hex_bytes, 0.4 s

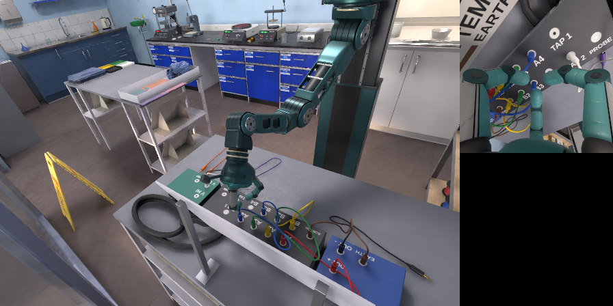R -32 550 477, 0 100 0, 34 0 94, 24, tips 0 -20 136, 18 10 136, -18 10 137. Base. Camera 1503, -7 60 79, 99 12 0

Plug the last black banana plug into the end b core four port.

7518D97207649204D4D6F800800800800800800800800800800800800
